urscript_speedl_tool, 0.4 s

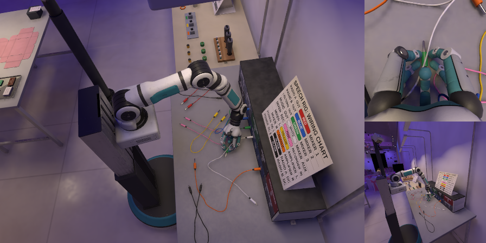R 97 1359 657, -28 74 -61, -28 55 79, 27, tips 0 -25 147, 24 -8 147, 12 14 146, 12 -17 93, -17 -7 146. Base. Camera 2225, -11 84 53, 99 13 0

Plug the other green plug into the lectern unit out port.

speedl(in_tool([-0.002, 0.001, 0.000, 0.00, 0.00, 0.00]), a=5)
rq_move(221)
set_thumb([0.000, 0.000, 0.000])
set_index([0.000, 0.000, 0.000])
set_middle([0.000, -0.009, -0.011])
set_ring([0.000, 0.000, 0.000])
set_little([-0.007, -0.006, 0.000])
set_base([0.000, 0.000, 0.000])
